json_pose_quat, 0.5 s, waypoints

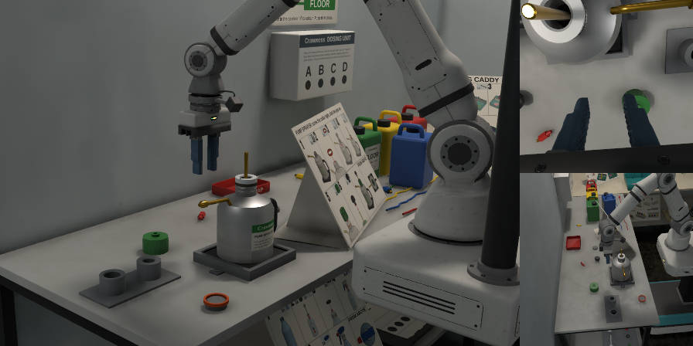R 542 170 958, 0 1 -100, 0 100 1, 33. Base. Camera -383 1139 1309, 60 -75 -26, -78 -63 2
{"arm": {"position": [0.542, 0.170, 0.958], "rotation": [0.002, 0.000, 1.000, 0.004], "gripper": 0.033}, "base": [0.000, 0.000, 0.000]}

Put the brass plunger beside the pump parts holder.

{"arm": {"position": [0.460, 0.138, 1.020], "rotation": [0.001, 0.000, 1.000, 0.000], "gripper": 0.027}}
